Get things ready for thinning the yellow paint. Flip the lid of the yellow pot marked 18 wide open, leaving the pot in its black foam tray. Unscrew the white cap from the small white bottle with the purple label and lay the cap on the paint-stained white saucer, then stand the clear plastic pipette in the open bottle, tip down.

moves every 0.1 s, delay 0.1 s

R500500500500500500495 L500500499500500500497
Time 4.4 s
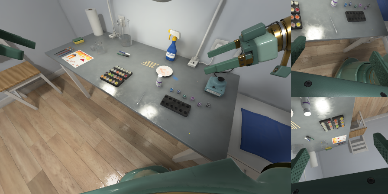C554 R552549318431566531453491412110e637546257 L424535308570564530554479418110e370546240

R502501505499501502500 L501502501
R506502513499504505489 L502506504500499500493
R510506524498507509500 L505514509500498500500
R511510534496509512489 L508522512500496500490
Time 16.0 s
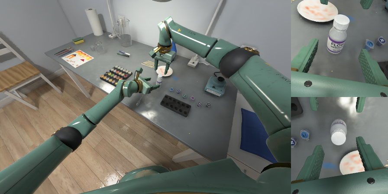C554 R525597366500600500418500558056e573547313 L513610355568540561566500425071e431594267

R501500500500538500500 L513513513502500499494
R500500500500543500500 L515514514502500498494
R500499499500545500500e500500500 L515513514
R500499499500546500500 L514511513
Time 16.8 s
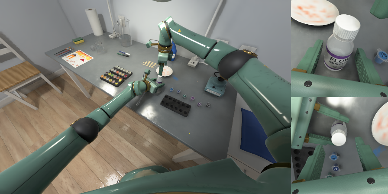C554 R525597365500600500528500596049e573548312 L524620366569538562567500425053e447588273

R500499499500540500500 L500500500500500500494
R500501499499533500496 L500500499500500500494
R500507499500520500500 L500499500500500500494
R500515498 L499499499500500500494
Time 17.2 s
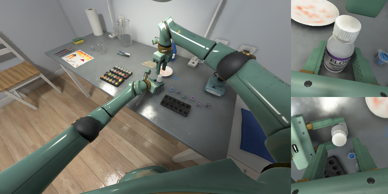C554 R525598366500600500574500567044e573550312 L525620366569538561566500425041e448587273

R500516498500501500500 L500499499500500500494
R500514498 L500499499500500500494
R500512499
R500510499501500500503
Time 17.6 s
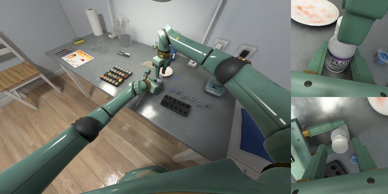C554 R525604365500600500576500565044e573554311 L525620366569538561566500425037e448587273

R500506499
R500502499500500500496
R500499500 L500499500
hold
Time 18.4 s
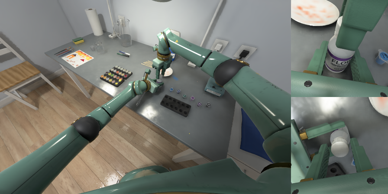C554 R525607365500600500576500565037e573555311 L525620366569538561566500425037e448587273

hold
R500499500500500500494
hold
R500499499500500500494
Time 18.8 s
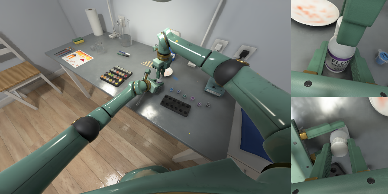C554 R525606365500600500576500565028e573555311 L524620366569538561566500425037e448587273

hold
hold
hold
R500500500500486500500
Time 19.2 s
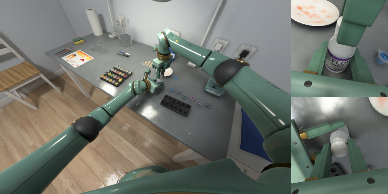C554 R525606365500600500576500565028e573555311 L525620366569538561566500425037e448587273

R500499500500471500500
R500499499500457500500
R500499498500447500500
R500499498500442500500
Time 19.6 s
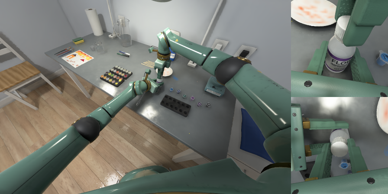C554 R525606365500600500540500592028e573553311 L524620367568538562567500426037e449588273

R500499499501443500500
R500499500501444500500
R500499500501444500500
R500499500501444500500
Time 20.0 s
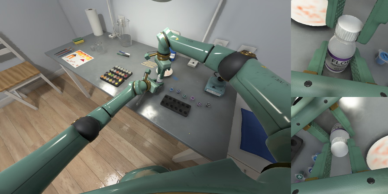C554 R525606365500600500459500591028e574549312 L524620367569538561567500425037e448587273

R500499500501444501500
R500499501501444501500
R500499500500445501500
R500499500501444501500
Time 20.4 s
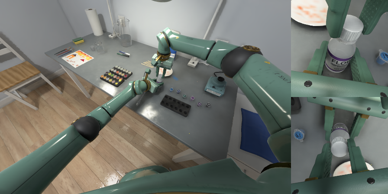C554 R525606365501600500405501532028e574546313 L524620367569539561567500425037e448587274

R499499500501443501500
R499499500500444501500
R499499500500445501500
R499499500500443501500
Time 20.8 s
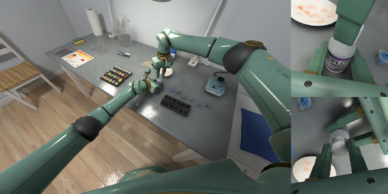C554 R525606365501600500412501453028e574543313 L524620367569539561567500425037e448587274

R499499500500444501500
R499499500500444501500
R499499500500444501500
R499499499500443501500
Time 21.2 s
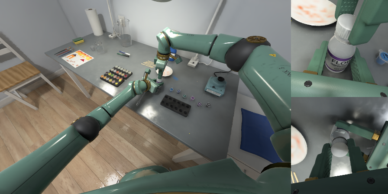C554 R525606365501600501474501403028e574540313 L524620367569538561567499425037e448587274

R499499499499444501500
R499499499499444501500
R499499499500443500500
R499499499500444500500
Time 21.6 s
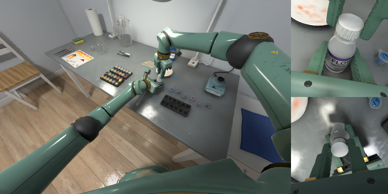C554 R525606365500600501554501416028e574538313 L524620367569538561567499425037e448587273

R499499499499446500500 L501499499501500500500
R499499499499453500500
R500499499500463500500
R500498499500480501500
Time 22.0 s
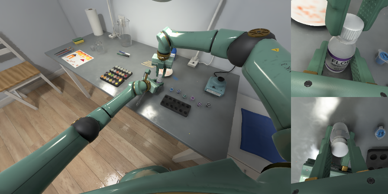C554 R525606365500600500596500473028e573536313 L524620366569538562567500425037e448588273

R500496499500493501500
R500494500500499500500
R500493500
R500495499
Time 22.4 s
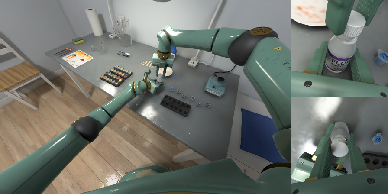C554 R525604365500600500599500485028e573535313 L525620366569538562567500425037e448588273

hold
hold
hold
R500494501501500500508 L500499499500500500521
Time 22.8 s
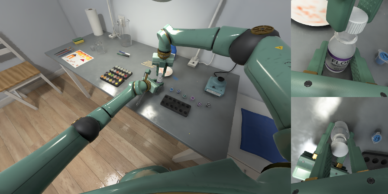C554 R525603365500600500599500484028e573534313 L525620366569538562567500425037e448587273

R502490504 L499499499
R506491514504498500500 L497498497
R510497525507497499500 L493496494
R512504531509496499508 L487491488
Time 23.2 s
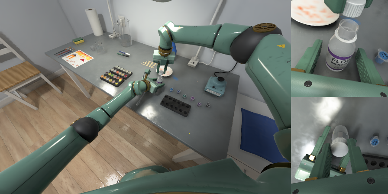C554 R526600369500600504599501486028e573533313 L524620366569538562567500425058e447588273

R513509531510496499500 L480486483499500501497
R512513531511496499500 L478487478496500503496
R512517531511495500500 L477488476493499505500
R511521529511495500500 L478491476491499508497
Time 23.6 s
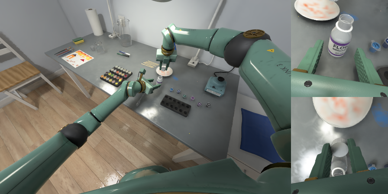C554 R532605382501598517600501492028e571536313 L516615358568542560567499426054e436592269

R511523527511496499500 L479493476489498510500
R510524527511496499500 L479496475488497511497
R509524525510496500500 L479497475487495511500e482492503
R507519520509496500500 L479499476487492511497e486491504
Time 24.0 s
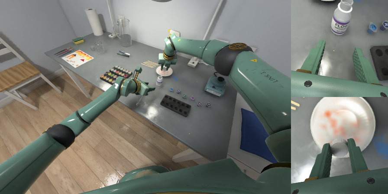C554 R536615394500595531600500499028e568544313 L507612348558560555570497429048e426591268

R504512513506498500500 L481502478488490510500e486486507
R502505507503499500500 L482503480489488510497e483476513
L482505481490487509500e483467519
L482505483490486509497e485464519
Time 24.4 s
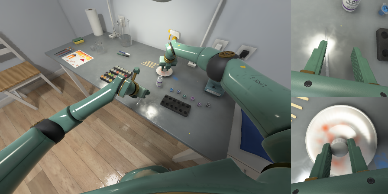C554 R538620399499593537600500502028e564550313 L499613339541576551581497441042e419585271

R501499499 L483505484491487508500e491468517
L486504486493489507497e496476512
L489503489494492506500e499484508
L494500495496496503497e501491505
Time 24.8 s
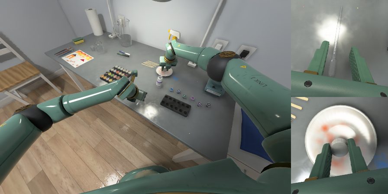C554 R538620399499593538600500502028e564550313 L493615332524584548590499456036e414573277

L499500498
L500500499500500500497
hold
L500499499
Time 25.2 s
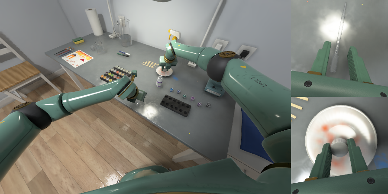C554 R538620399499593537600500502028e564550313 L492615331522586547591500458030e414571278

R500500500 L500500500500500501497
R500505501 L501506501
R500510501 L501512501500500500497e502503500
R501510500501500499500 L501515501e502502500
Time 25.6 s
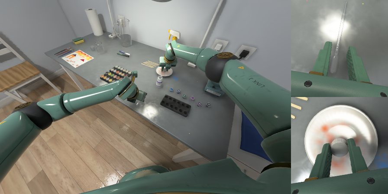C554 R538621399499593537600501502028e563551313 L492617332521586547591500458024e415571278

R501507500 L501514502500499500497e502502500
R501503499 L501511502e503502499
R501503499500500500514 L500509502500500500497e502502499
R500503499499500500511 L501507502e501501500
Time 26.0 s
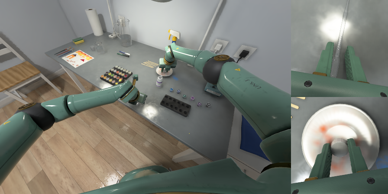C554 R538623400499592538600500502028e562553313 L492623333521586547591500459018e416572278

L501507501500500500497e501500502
R500498500 L501503501e501498501
R501494500 L500500500501500500497
R501486499
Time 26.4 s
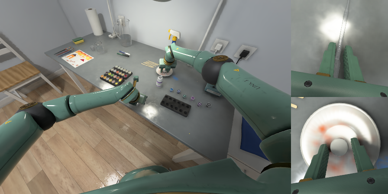C554 R538624399499593538600500502039e561553312 L493625333521586547591500459012e417572278

R502478498 L499500499500500500497
R507475495
R514477489 L500499499500500500497
R523479484
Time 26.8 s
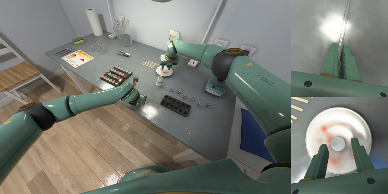C554 R540615398499593538600500502039e567548313 L492625333521586547591500459006e416572278

R529481479
R532483476
R533484475
R534484476e543489481 L500500500500500500508
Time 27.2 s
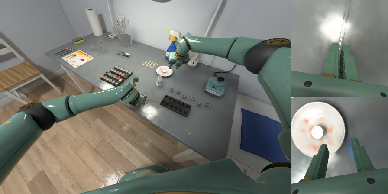C554 R552608390499592538600500502039e587540310 L492625333521586547591500459006e416572278

R534484477e539493481 L500498500
R526488481e529494484 L500492500e499490505
R517492487 L500485500500500500508e498480508
R509495493 L500482499e498476509
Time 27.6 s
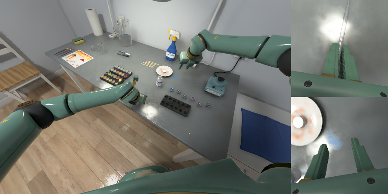C554 R564602381499592538600500502039e603536302 L492623333521586547591500459006e416570279

L500483499e498478508
L500489500e499486505
hold
hold
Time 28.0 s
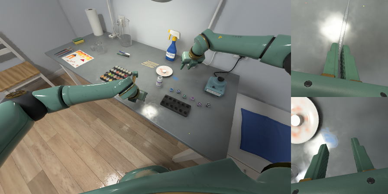C554 R566601380499593538600500502039e605535300 L493618333521586547591500459006e415562282

L500500499
L500499499500499500500
L503496498497496498500
L506491498495493495500
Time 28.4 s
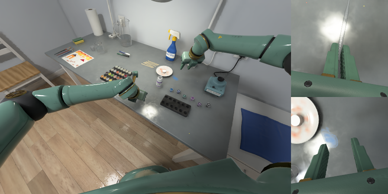C554 R566601380499593538600500502039e605535301 L493618333521586547592500460006e415562282

L509487498492490493500
L510485497490488492500
L512484498490488492500
L512483499490488491500
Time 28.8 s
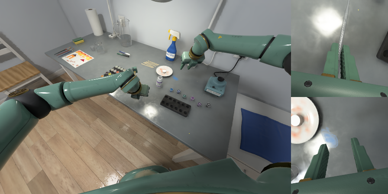C554 R566601380499593538600500502039e605535301 L496612333523589539596486475006e418561283

L513482500490487491500
L513483500490487491500
L513483501489487491500
L513483502489487491500
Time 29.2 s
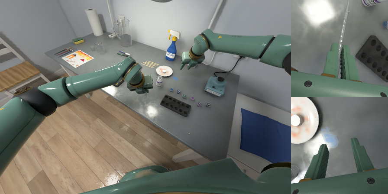C554 R566602380499593538600500502039e605535301 L502605333529591530596471497006e422561285

L512483503490487491500
L512483504490487491500
L512483505490487491500
L512483505490487491500
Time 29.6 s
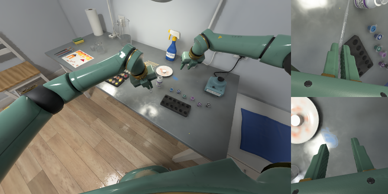C554 R566601380499593538600500502039e605535301 L507598335536591522589460520006e427560286

L511484506490487491500
L510485506490487491500
L510485507490487491500
L511486508490487491500
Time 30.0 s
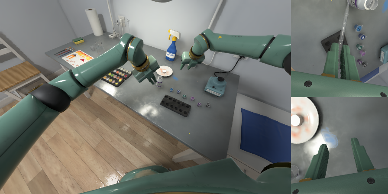C554 R566602380499593538600500502039e605535301 L512592338544588516577454543006e431560287

L510486509490487491500
L509487509490487491500
L509487510490487491500
L508489511490487491500
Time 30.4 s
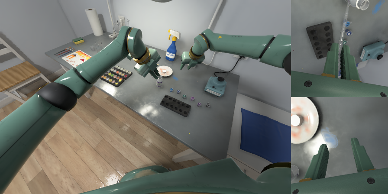C554 R566601380499593538600500502039e605535301 L516586342553584512561453564006e436559288

L508489511490487491500
L507490511490487491500
L507491511490487491500
L506493512490487491500
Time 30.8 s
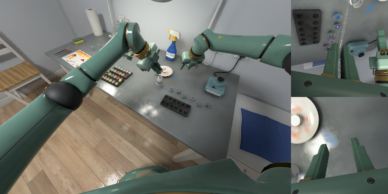C554 R566602380499593538600500502039e605535301 L519582347561578511541457580006e441559288

L506493512490487491500
L505494512490487491500
L505495512490487491500
L504496513490486491500
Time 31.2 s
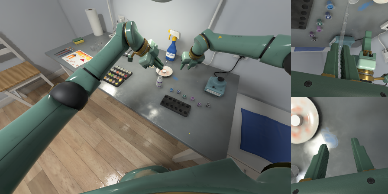C554 R566601380499593538600500502039e605535301 L521579353569571511519467592006e445559288

L504496513490486491500
L503497512490487491500
L502498512490487491500
L502499513490487491500
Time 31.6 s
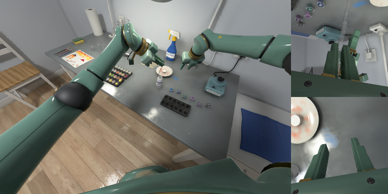C554 R566602380499593538600500502039e605535301 L522578358576564515497480598006e449560288

L502500512490487491500
L502500511491488492500
L501500509493490494500
L500500506495493495500
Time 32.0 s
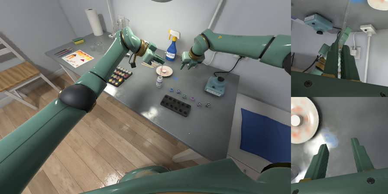C554 R566602380499593538600500502039e605535301 L523578364580557521478496597006e451561287

L500500503497496497500
L500500501
hold
hold
L499503499
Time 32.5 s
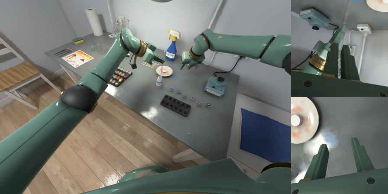C554 R566602380499593538600500502039e605535301 L523579365581554523473500596006e452562287

L498508498
L499512499
L499515499
L500519499
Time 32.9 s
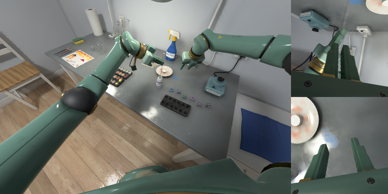C554 R566602380499593538600500502039e605535301 L522582365581555523473500596006e452563286

L500522499
L500524499
L500525500
L500524500
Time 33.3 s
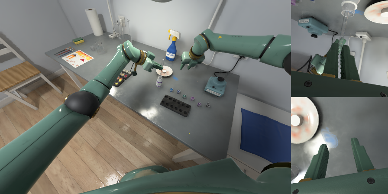C554 R566602380499593538600500502039e605535301 L522591365581555523473500596006e453567285

L500521499
L500515499
L500510499
L500505500
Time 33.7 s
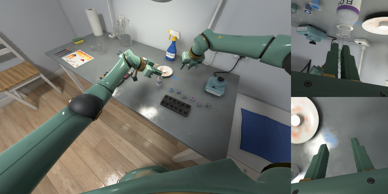C554 R566602380499593538600500502039e605535301 L522600365581555523473500596006e454568284

L499502500500500500524
hold
R500500500
L500499499
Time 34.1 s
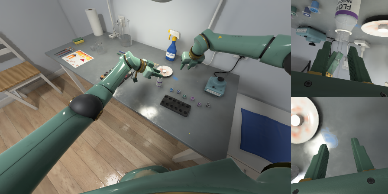C554 R566602380499593538600500502039e605535301 L522602365581555523473500596030e455568284

hold
hold
hold
L495495498
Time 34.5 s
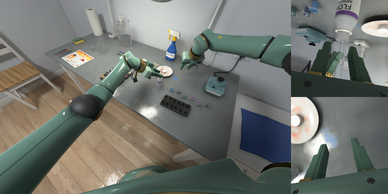C554 R566602380499593538600500502039e605535301 L522602365581555523473500596030e455568284

L490491497
L484487496e484512497
L481484495
L476481493
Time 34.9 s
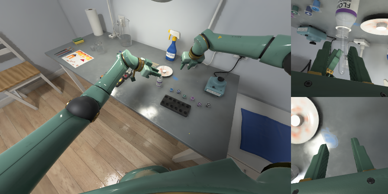C554 R566602380499593538600500502039e605535301 L518598364580555523473500596030e450571283

L472477492
L468474491
L467473491
L472477492
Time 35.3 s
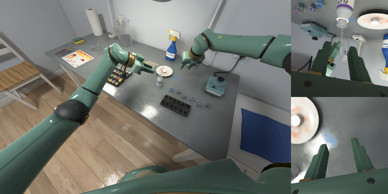C554 R566601380499593538600500502039e605535301 L507589360580555523473500596030e439574282

L480483494
L490490496
hold
hold
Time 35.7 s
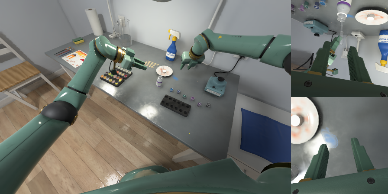C554 R566601380499593538600500502039e605535301 L498582358580555523473500596030e431574281

hold
hold
hold
hold
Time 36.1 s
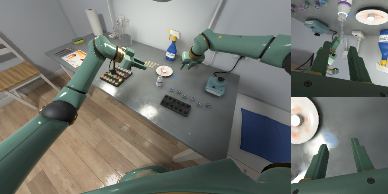C554 R566601380499593538600500502039e605535300 L498582358581555523473500596030e431574281

hold
hold
hold
hold
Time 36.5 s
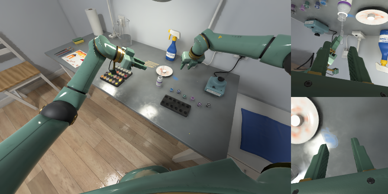C554 R566601380499593538600500502039e605535301 L498582358581555523473500596030e431574281

done
